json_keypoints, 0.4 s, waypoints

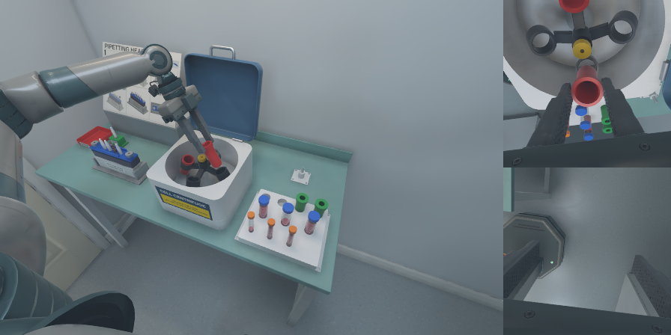R 417 -435 481, 0 0 -100, 0 -100 0, 128. L 583 358 248, -2 -40 -91, 100 -3 -1, 41. Base. Head 21 45. Camera 130 30 691, 66 25 -71, 35 -94 0
{"right": {"points": [417.2, -434.9, 600.7, 417.0, -360.8, 480.7, 417.0, -508.8, 480.6]}, "left": {"points": [585.2, 406.1, 357.8, 613.6, 356.7, 247.9, 552.6, 358.5, 248.3]}, "base": [0.0, 0.0, 0.000], "head": [0.361, 0.789]}

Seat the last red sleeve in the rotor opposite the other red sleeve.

{"right": {"points": [417.3, -435.7, 600.4, 417.1, -361.6, 480.4, 417.1, -509.6, 480.3]}, "left": {"points": [582.4, 395.7, 316.9, 609.7, 344.4, 208.4, 554.7, 345.2, 208.1]}}
